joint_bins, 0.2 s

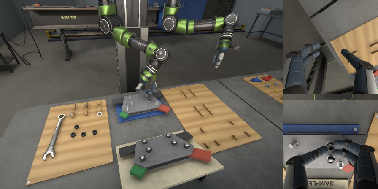R joints -40 6 76 -33 -105 -57, 404 -29 51, 0 0 -100, -9 100 -1, 11, tips 0 -16 129, 12 15 131, -12 10 130. L joints 52 -6 108 40 -97 101, 349 452 164, -1 0 -100, 83 -56 0, 55, tips 0 37 146, 12 -35 146, -12 -36 146. Torso joints 843. Base. Camera 969 -243 537, -74 24 -63, 28 96 4

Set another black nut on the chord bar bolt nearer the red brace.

128 128 127 128 129 128 0 128 128 128 128 128 128 128 128 128 128 128 128 128 128 128 112 128 128 128 128 128 128 128 128 128 128 128 128 128
